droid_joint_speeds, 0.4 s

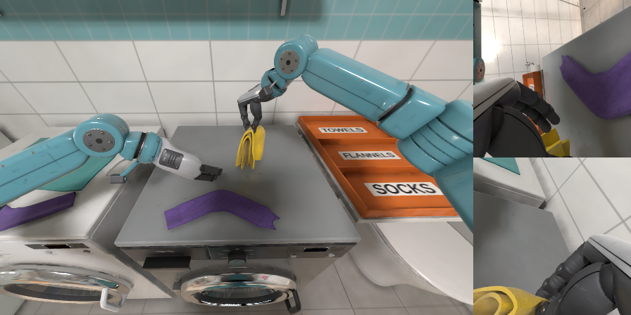R joints 109 20 -76 74 83 -71 13, 645 -38 151, 0 0 -100, 75 67 0, 3, tips 11 30 125, 21 46 124, 4 51 127. L joints 84 52 -63 119 97 -51 -74, 513 84 96, 62 -33 -71, 47 88 0, 43, tips 15 -18 124, 21 -76 125, 4 -76 126. Torso joints 185. Base. Head 0 40. Camera 208 0 396, 76 0 -65, 0 -100 0

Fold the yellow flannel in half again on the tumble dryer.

[0.00, 0.00, 0.00, 0.00, 0.00, 0.00, 0.00, 1.00, 0.000, 0.000, 0.000, 0.000, 0.000, 0.000, 0.000, 0.000, 0.000, 0.00, 0.00, 0.00, 0.00, 0.00, 0.00, 0.00, 0.55, 0.000, 0.000, 0.000, 0.000, 0.000, 0.000, 0.000, 0.000, 0.000, 0.000, 0.000, 0.000, 0.000, 0.00, 0.00]
